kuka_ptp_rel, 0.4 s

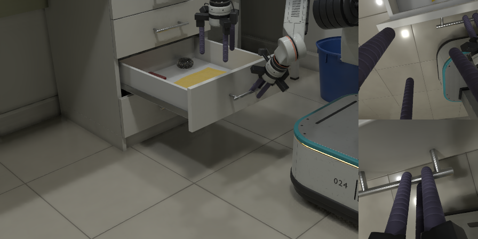R joints 100 -15 59 111 -95 -95 135, 416 164 41, 60 0 -80, 40 -87 30, 21. L joints 164 -14 -26 133 46 -48 -34, 416 347 237, 3 -2 -100, 2 -100 2, 100. Torso joints 237. Camera -686 1483 789, 68 -58 -45, -67 -74 -4

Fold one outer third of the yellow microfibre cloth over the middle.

R: PTP_REL {A1 -0.12, A2 -0.07, A3 -0.15, A4 -0.04, A5 -0.15, A6 0.01, A7 0.14}
R: GRIP(0.0)
L: PTP_REL {A1 -9.16, A2 4.44, A3 4.30, A4 -8.79, A5 3.76, A6 5.53, A7 1.33}
L: GRIP(85.8)
SET_torso({t1 1.6})
